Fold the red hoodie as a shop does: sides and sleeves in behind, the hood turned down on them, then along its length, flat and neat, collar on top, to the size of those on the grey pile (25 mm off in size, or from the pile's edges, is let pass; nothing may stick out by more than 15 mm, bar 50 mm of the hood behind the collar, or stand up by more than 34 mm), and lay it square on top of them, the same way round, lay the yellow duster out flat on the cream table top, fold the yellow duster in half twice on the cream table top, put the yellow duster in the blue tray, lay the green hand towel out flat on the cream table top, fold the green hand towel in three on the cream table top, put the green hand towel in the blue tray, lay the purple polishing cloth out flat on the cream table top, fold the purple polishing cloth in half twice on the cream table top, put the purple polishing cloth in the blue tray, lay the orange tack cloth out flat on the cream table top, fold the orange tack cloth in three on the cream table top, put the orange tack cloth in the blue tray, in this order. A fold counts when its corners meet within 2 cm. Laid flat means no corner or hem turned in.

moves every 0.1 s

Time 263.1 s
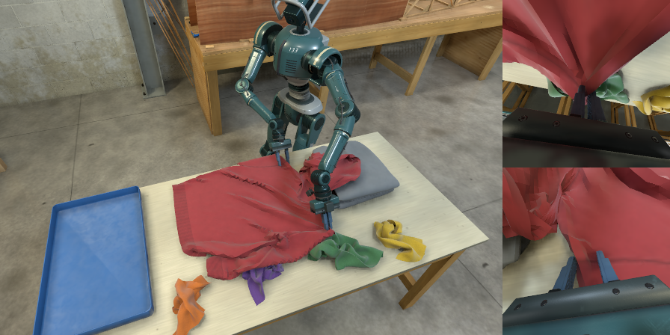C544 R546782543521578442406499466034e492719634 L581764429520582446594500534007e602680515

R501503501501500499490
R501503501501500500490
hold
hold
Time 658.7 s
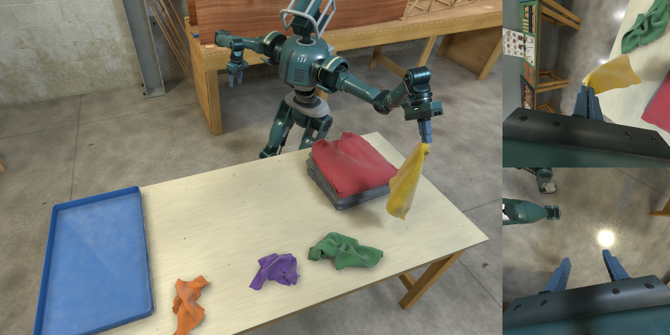C544 R479717638493600494437491422060e458681710 L648661446521576438472565570002e643676529

L496479502
hold
L500500499
hold
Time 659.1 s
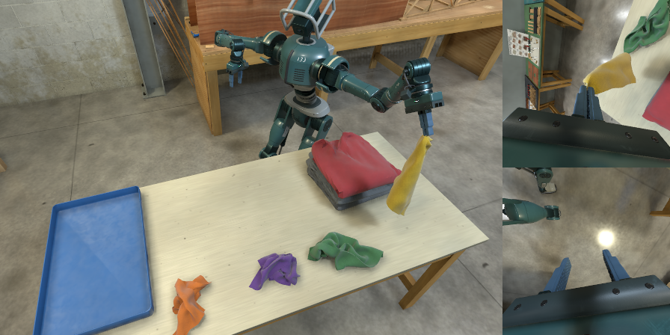C544 R480717638493600494437491422060e458681710 L647656447522575437472567569002e641673528

hold
L500500500
hold
hold
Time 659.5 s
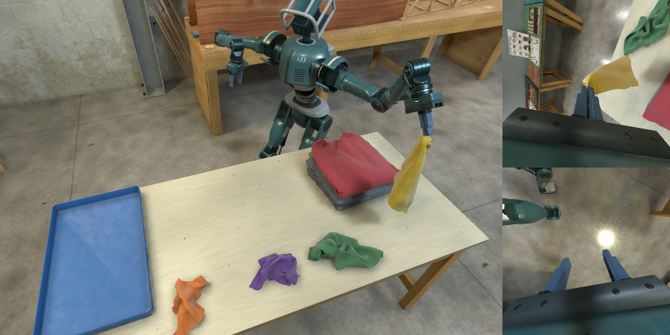C544 R480717638493600494437491422060e458681710 L647656446522575437473567569002e641673528

hold
hold
hold
hold
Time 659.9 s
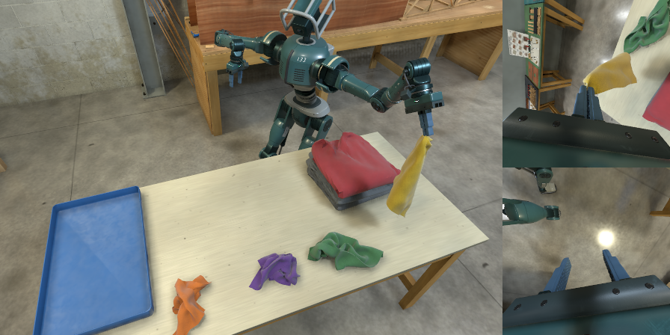C544 R479717638493600494437491422060e458681710 L647656446522575437473567569002e641673528

hold
hold
hold
hold
